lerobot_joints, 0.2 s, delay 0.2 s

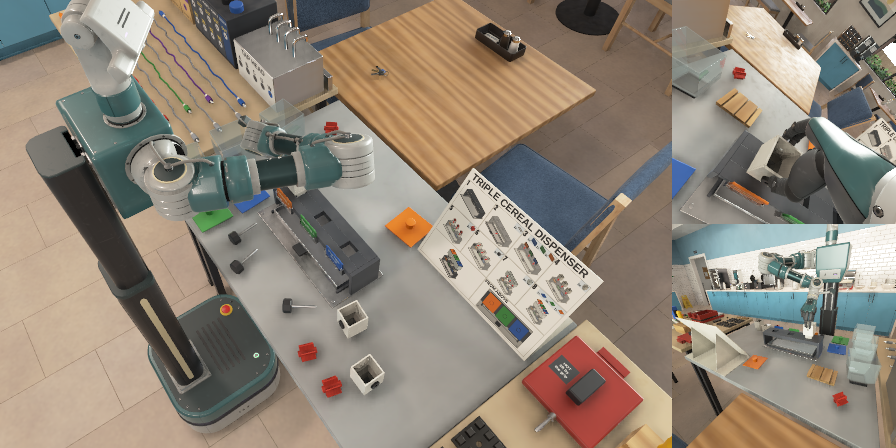R joints 90 25 -120 127 35 -80 115, 418 0 196, -2 -3 -100, 100 2 -2, 52, tips 15 17 124, 23 85 126, 6 84 125, -10 43 56, -22 42 51. Torso joints 789. Base. Camera -67 -862 1320, 34 47 -82, 81 -59 0
{"j1.pos": 89.9, "j2.pos": 25.2, "j3.pos": -120.4, "j4.pos": 127.0, "j5.pos": 35.4, "j6.pos": -80.3, "j7.pos": 114.6, "grip.pos": 54, "thumb_x.pos": 15.0, "thumb_y.pos": 17.4, "thumb_z.pos": 124.3, "index_x.pos": 23.2, "index_y.pos": 84.7, "index_z.pos": 125.6, "middle_x.pos": 6.0, "middle_y.pos": 83.9, "middle_z.pos": 125.2, "ring_x.pos": -10.1, "ring_y.pos": 42.7, "ring_z.pos": 55.6, "little_x.pos": -21.8, "little_y.pos": 41.7, "little_z.pos": 50.7, "t1.pos": 789.3, "forward.pos": 0.0, "left.pos": 0.0, "turn_left.pos": 0.0}

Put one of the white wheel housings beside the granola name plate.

{"j1.pos": 87.4, "j2.pos": 24.3, "j3.pos": -122.6, "j4.pos": 124.9, "j5.pos": 32.1, "j6.pos": -79.2, "j7.pos": 116.1, "grip.pos": 39, "thumb_x.pos": 17.0, "thumb_y.pos": 51.4, "thumb_z.pos": 114.3, "index_x.pos": 22.4, "index_y.pos": 70.6, "index_z.pos": 124.6, "middle_x.pos": 5.5, "middle_y.pos": 62.9, "middle_z.pos": 120.2, "ring_x.pos": -10.6, "ring_y.pos": 42.2, "ring_z.pos": 55.8, "little_x.pos": -21.4, "little_y.pos": 41.7, "little_z.pos": 50.7, "t1.pos": 789.5, "forward.pos": -0.2, "left.pos": 0.0, "turn_left.pos": 0.0}
